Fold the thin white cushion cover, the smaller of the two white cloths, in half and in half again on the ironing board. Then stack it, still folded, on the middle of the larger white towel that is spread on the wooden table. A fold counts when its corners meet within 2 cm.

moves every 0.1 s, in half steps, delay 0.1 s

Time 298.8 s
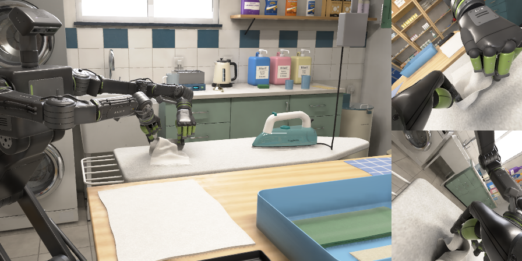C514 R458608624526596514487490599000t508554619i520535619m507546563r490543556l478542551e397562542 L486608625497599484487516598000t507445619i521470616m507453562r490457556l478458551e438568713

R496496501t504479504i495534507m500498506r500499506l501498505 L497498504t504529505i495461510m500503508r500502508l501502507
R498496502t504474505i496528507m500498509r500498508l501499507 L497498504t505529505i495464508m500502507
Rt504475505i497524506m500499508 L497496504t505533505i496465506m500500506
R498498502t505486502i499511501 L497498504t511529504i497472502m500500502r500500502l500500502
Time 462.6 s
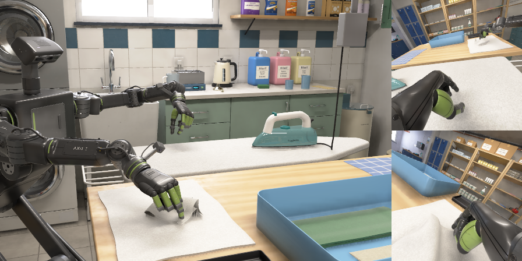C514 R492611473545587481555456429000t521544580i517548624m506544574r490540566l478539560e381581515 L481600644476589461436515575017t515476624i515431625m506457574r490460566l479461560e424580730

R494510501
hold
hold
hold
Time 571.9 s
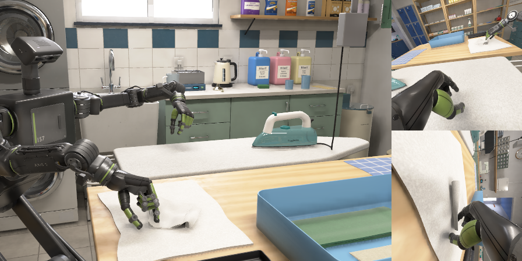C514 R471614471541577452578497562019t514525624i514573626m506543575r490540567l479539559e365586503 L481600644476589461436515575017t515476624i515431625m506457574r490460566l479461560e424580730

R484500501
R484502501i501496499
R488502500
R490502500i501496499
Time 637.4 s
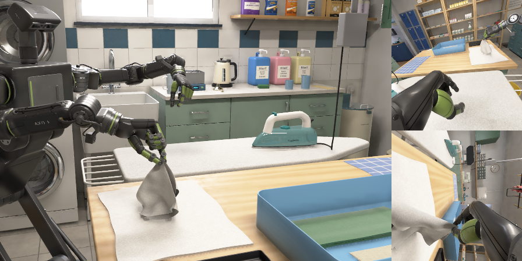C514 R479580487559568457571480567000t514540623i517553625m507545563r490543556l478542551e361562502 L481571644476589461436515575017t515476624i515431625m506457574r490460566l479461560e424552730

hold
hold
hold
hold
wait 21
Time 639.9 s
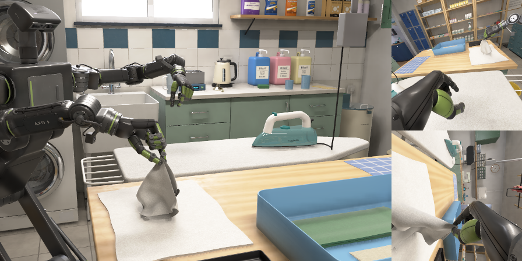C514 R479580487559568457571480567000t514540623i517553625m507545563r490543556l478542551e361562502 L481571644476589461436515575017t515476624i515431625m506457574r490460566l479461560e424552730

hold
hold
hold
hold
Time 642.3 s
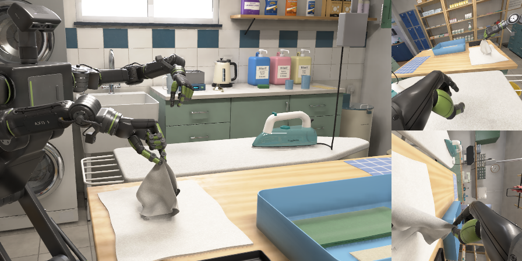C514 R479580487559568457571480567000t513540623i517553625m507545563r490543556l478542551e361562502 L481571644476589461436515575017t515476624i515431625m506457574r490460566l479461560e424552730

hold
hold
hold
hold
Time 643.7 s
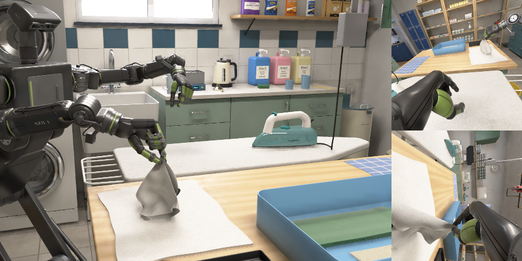C514 R479580487559568457571480567000t513540623i517553625m507545563r490543556l478542551e361562502 L481571644476589461436515575017t515476624i515431625m506457574r490460566l479461560e424552730

hold
hold
hold
hold
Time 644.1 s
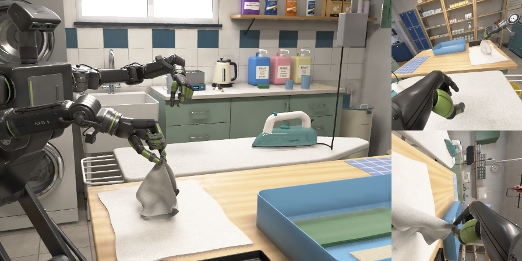C514 R479580487559568457571480567000t513540623i517553625m507545563r490543556l478542551e361562502 L481571644476589461436515575017t515476624i515431625m506457574r490460566l479461560e424552730

hold
hold
hold
hold
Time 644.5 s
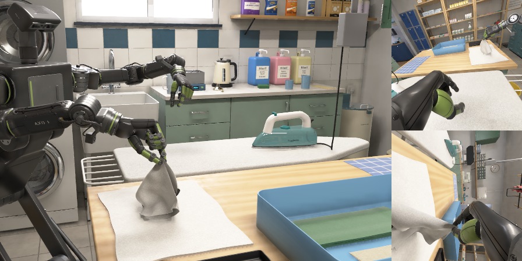C514 R479580487559568457571480567000t513540623i517553625m507545563r490543556l478542551e361562502 L481571644476589461436515575017t515476624i515431625m506457574r490460566l479461560e424552730

hold
hold
hold
hold
hold
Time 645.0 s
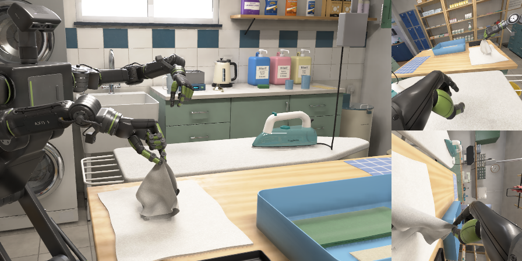C514 R479580487559568457571480567000t513540623i517553625m507545563r490543556l478542551e361562502 L481571644476589461436515575017t515476624i515431625m506457574r490460566l479461560e424552730

hold
hold
hold
hold
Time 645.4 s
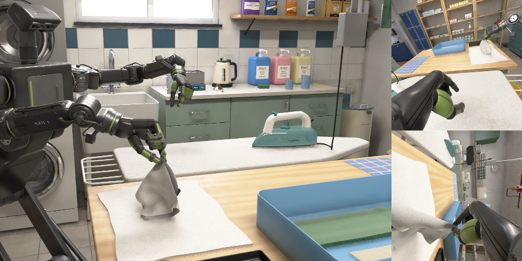C514 R479580487559568457571480567000t513540623i517553625m507545563r490543556l478542551e361562502 L481571644476589461436515575017t515476624i515431625m506457574r490460566l479461560e424552730

hold
hold
hold
hold
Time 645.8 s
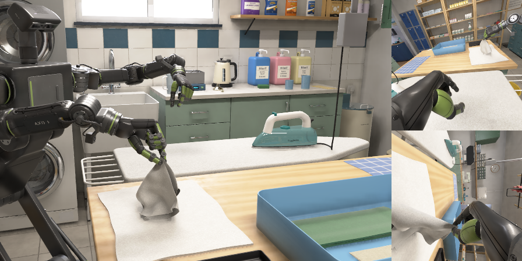C514 R479580487559568457571480567000t513540623i517553625m507545563r490543556l478542551e361562502 L481571644476589461436515575017t515476624i515431625m506457574r490460566l479461560e424552730

hold
hold
hold
hold
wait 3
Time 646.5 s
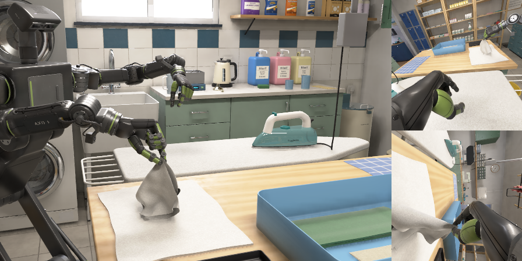C514 R479580487559568457571480567000t513540623i517553625m507545563r490543556l478542551e361562502 L481571644476589461436515575017t515476624i515431625m506457574r490460566l479461560e424552730

hold
hold
hold
hold
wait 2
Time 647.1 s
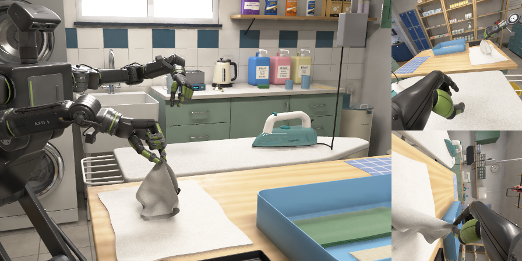C514 R479580487559568457571480567000t513540623i517553625m507545563r490543556l478542551e361562502 L481571644476589461436515575017t515476624i515431625m506457574r490460566l479461560e424552730

hold
hold
hold
hold
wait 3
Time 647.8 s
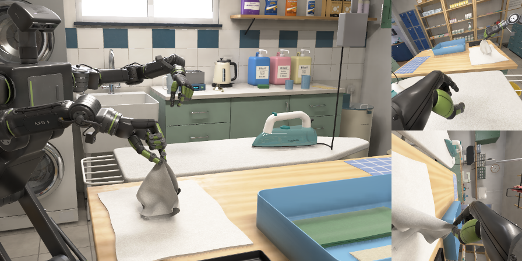C514 R479580487559568457571480567000t513540623i517553625m507545563r490543556l478542551e361562502 L481571644476589461436515575017t515476624i515431625m506457574r490460566l479461560e424552730

hold
hold
hold
hold
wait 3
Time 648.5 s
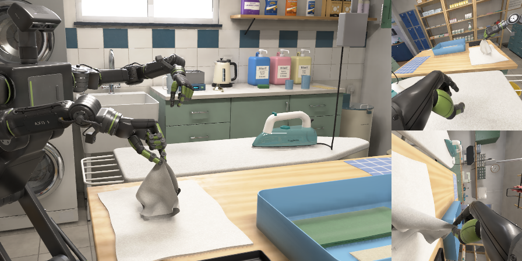C514 R479580487559568457571480567000t513540623i517553625m507545563r490543556l478542551e361562502 L481571644476589461436515575017t515476624i515431625m506457574r490460566l479461560e424552730

hold
hold
R481476484503500496500
R464454467508500491500
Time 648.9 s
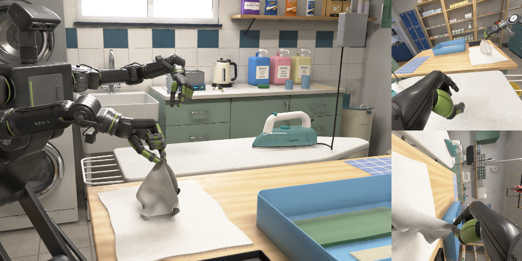C514 R479580487559568457571480567000t513540623i517553625m507545563r490543556l478542551e361562502 L481571644476589461436515575017t515476624i515431625m506457574r490460566l479461560e424552730

R455444457510500490500
R455448457510500490500
R458450445508500491500
R459460437505500495500
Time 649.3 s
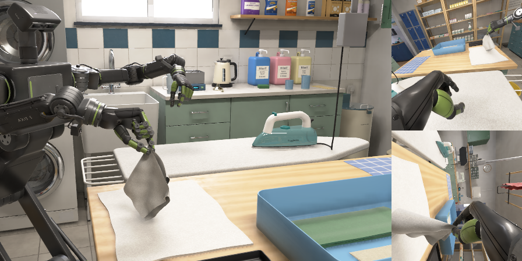C514 R471570479564567461570471566000t513540623i517553625m507545563r490543556l478542551e354561498 L481571644476589461436515575017t515476624i515431625m506457574r490460566l479461560e424552730

R464474434503500496500
R469488437
R483496462
R494496489
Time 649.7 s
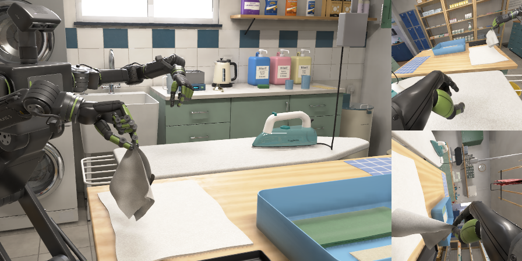C514 R464564466566566463569468565000t513540623i517553625m507545563r490543556l478542551e353560497 L481571644476589461436515575017t515476624i515431625m506457574r490460566l479461560e424552730

hold
R500498502
R505510507
R511524514e502506502
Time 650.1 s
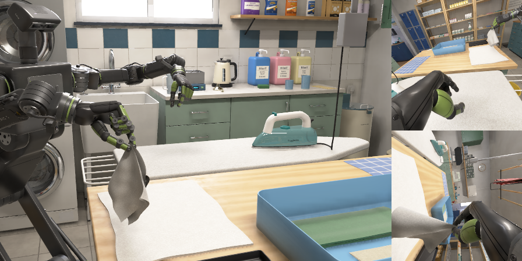C514 R464564464566566463569468565000t513540623i517553625m507545563r490543556l478542551e353559498 L481571644476589461436515575017t515476624i515431625m506457574r490460566l479461560e424552730

R518532522500500502500
R523532527497500504500
R530536534495500505500
R532536537493500507500
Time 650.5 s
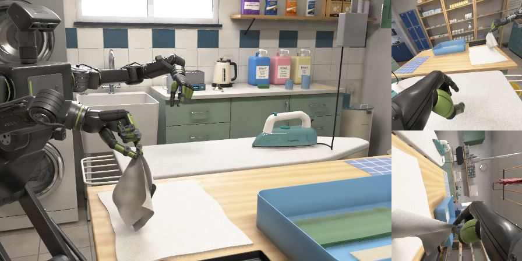C514 R468571468565566463569469565000t513540623i517553625m507545563r490543556l478542551e355561498 L481571643476589462436515575017t515476624i515431625m506457574r490460566l479461560e424552730

R532536537490500510500
R530532534488500510500
R518518522493500507500
hold
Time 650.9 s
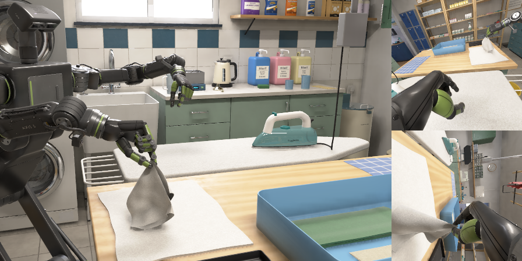C514 R475579476560568458571479567000t513540623i517553625m507545563r490543556l478542551e360562501 L481571644476589461436515575017t515476624i515431625m506457574r490460566l479461560e424552730

R496498499
hold
hold
hold
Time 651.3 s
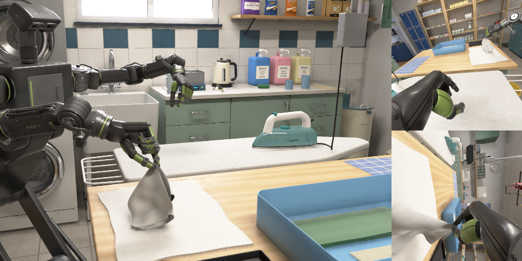C514 R476580477560568457571480567000t513540623i517553625m507545563r490543556l478542551e361562502 L481571644476589461436515575017t515476624i515431625m506457574r490460566l479461560e424552730

hold
hold
hold
hold
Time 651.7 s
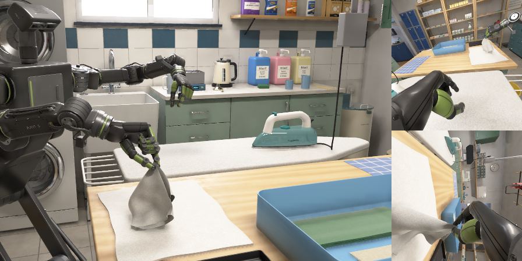C514 R476580477559568457571480567000t513540623i517553625m507545563r490543556l478542551e361562502 L481571644476589461436515575017t515476624i515431625m506457574r490460566l479461560e424552730

hold
hold
hold
hold
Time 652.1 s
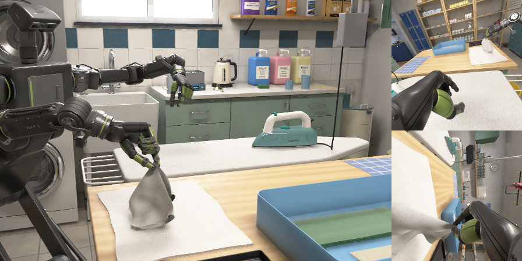C514 R476580477560568457571480567000t513540623i517553625m507545563r490543556l478542551e361562502 L481571644476589461436515575017t515476624i515431625m506457574r490460566l479461560e424552730

hold
hold
hold
hold
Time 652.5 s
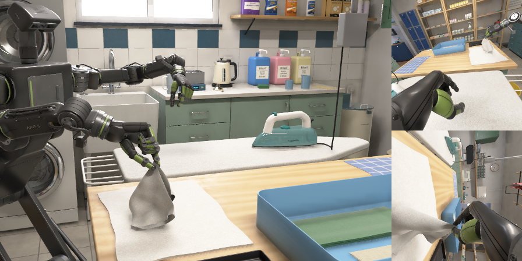C514 R476580477560568457571480567000t513540623i517553625m507545563r490543556l478542551e361562502 L481571644476589461436515575017t515476624i515431625m506457574r490460566l479461560e424552730

hold
hold
hold
hold
hold
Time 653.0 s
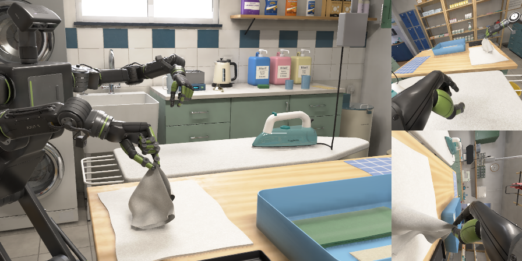C514 R476580477560568457571480567000t513540623i517553625m507545563r490543556l478542551e361562502 L481571644476589461436515575017t515476624i515431625m506457574r490460566l479461560e424552730

hold
hold
hold
hold
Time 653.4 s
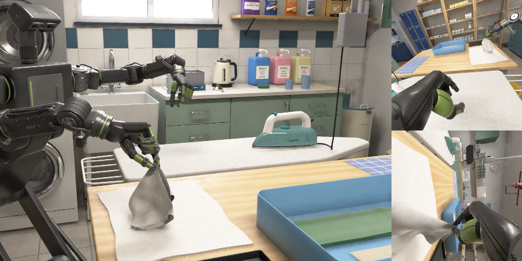C514 R476580477560568457571480567000t513540623i517553625m507545563r490543556l478542551e361562502 L481571644476589461436515575017t515476624i515431625m506457574r490460566l479461560e424552730

hold
hold
hold
hold
